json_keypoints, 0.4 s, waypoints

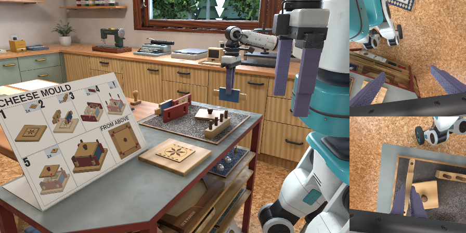R 292 -466 125, 0 0 -100, 47 88 0, 13. L 262 271 306, 0 0 -100, 0 100 0, 128. Base. Camera 446 824 462, 7 -94 -34, -100 -8 0
{"right": {"points": [291.9, -466.3, 245.3, 284.0, -480.7, 125.3, 299.4, -451.6, 125.3]}, "left": {"points": [261.5, 270.6, 425.5, 261.6, 344.6, 305.5, 261.6, 196.6, 305.5]}, "base": [0.0, 0.0, 0.000]}

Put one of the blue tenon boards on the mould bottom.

{"right": {"points": [348.9, -390.6, 267.8, 344.3, -399.6, 147.8, 353.0, -381.2, 147.8]}, "left": {"points": [261.4, 270.6, 425.3, 261.5, 344.6, 305.3, 261.5, 196.6, 305.3]}, "base": [-0.2, 0.0, 0.000]}
